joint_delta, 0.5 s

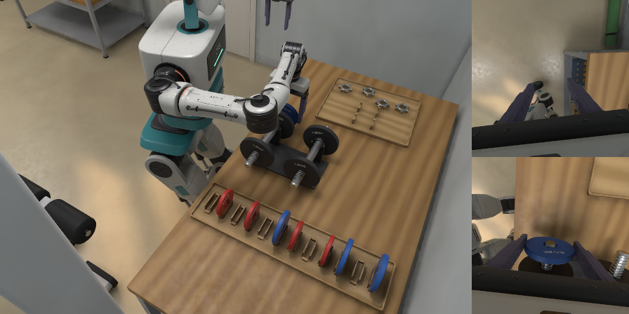R joints 97 14 -91 101 97 -89 13, 392 1 83, 0 0 -100, 96 -28 0, 103. L joints 106 103 -81 119 -81 113 -82, 270 481 158, 0 0 -100, 98 -17 0, 75. Torso joints 331. Base. Camera 470 -989 988, -17 63 -76, 97 25 -1

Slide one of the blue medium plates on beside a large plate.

R502524503525502496501490 L500501500501500500500500 B500500500
